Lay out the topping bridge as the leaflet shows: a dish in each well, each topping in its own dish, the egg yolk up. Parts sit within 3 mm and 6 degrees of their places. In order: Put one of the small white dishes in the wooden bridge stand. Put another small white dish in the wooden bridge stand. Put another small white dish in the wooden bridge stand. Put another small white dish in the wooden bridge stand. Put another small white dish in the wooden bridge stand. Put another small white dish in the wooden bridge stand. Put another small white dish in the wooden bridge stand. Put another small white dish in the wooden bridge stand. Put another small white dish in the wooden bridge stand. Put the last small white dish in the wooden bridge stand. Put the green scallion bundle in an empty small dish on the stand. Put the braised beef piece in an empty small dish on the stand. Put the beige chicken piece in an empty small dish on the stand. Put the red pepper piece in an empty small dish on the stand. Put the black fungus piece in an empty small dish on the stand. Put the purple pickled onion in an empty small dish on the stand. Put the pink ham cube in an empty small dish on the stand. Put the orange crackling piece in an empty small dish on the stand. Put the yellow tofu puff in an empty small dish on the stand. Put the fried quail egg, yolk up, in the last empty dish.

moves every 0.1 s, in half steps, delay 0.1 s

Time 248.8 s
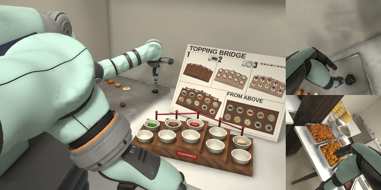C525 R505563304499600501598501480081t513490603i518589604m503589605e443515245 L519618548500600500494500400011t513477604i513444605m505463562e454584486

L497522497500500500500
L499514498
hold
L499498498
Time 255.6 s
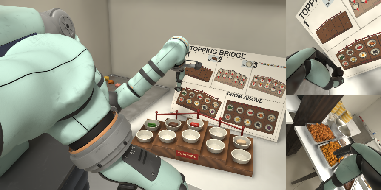C525 R505563304499600501598501480081t513490603i518589604m503589605e443515245 L539599482500600500479500402011t513477604i513443605m505463560e475599448

L528498419500508500500
L529500420498506501500
L532500420499506498500
L533502422499508498500e518490466
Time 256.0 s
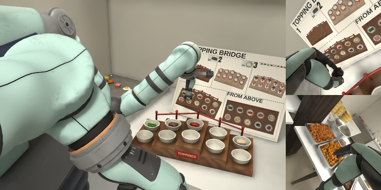C525 R505563304499600501598501480081t513490603i518589604m503589605e443515245 L546599464500600500474500403011t513477604i513443605m505463560e479598437

L535504423500508500500
L535506423500506500500
L535510423497506500500
L536516425497506500500
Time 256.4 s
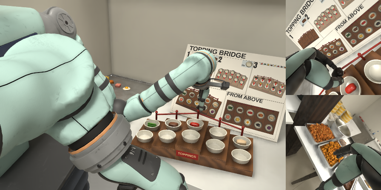C525 R505563304499600501598501480081t513490603i518589604m503589605e443515245 L554600446500600501469501405011t513477604i513443605m505463560e483596428

L534520429499506498500e518486484
L524524448499506498500
L514526473
L505520490
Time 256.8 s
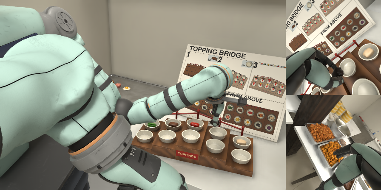C525 R505564304499600501598501480081t513490603i518589604m503589605e443515245 L561606431499600500465500406011t513477604i513443605m505463560e487593424

L499512498
L497506503
hold
L498498501
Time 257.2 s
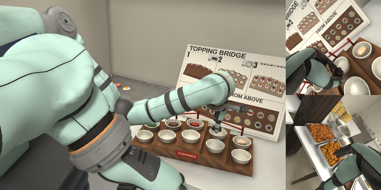C525 R505563304499600501598501480081t513490603i518589604m503589605e443515245 L562609429500600500465500406011t513477604i513443605m505463560e486593424

hold
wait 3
L498498504
hold
hold
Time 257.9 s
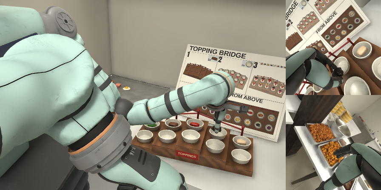C525 R505563304499600501598501480081t513490603i518589604m503589605e443515245 L562609430500600500465500406011t513477604i513443605m505463560e486593424

hold
L495498494
L493500485
L491502477500502500500
L490506472
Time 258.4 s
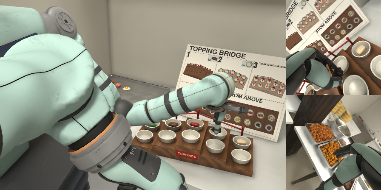C525 R505563304499600501598501480081t513490603i518589604m503589605e443515245 L562610428500600500465500406011t513477604i513443605m505463560e486593423

L491508477
L493510480500502500500i500503499m500500499
L493514485
L494516492
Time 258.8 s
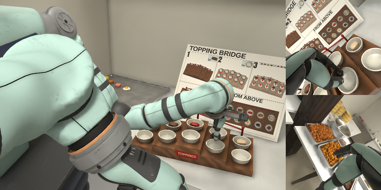C525 R505564304499600501598501480081t513490603i518589604m503589605e443515245 L560612422500600500463500407011t513477604i513443605m505463560e484594420

L497514497i500502500
L499514498
L498512501
L498508501e500502513
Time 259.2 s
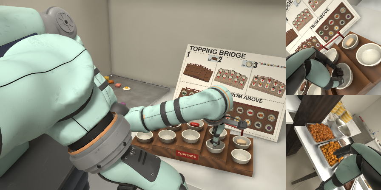C525 R505563304499600501598501480081t513490603i518589604m503589605e443515245 L559616421500600500463500407011t513477604i513443605m505463559e483595420

L498506501
hold
hold
L498498501
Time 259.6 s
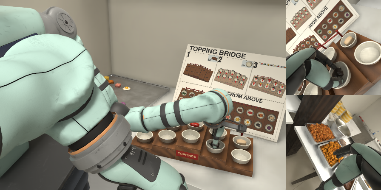C525 R505563304499600501598501480081t513490603i518589604m503589605e443515245 L560618421500600500463500407011t513477604i513443605m505463559e483595422

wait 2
Lt500498500
Lt500499500i500501500
Lt500501500i500499500
Lt500502500i500498500
hold
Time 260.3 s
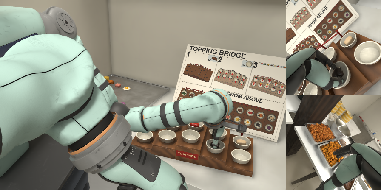C525 R505564304499600501598501480081t513490603i518589604m503589605e443515245 L560618421500600500463500407012t513478604i513443605m505463559e483595422

hold
Lm500500501
hold
hold
L497490503
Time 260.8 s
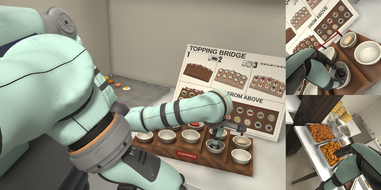C525 R505564304499600501598501480081t513490603i518589604m503589605e443515245 L560618421500600500463500407014t512479604i513442605m505463560e483595422

L497482503
L498476501t500501500m500500501
L498468504m500500502
L487460522500498500500t500501500
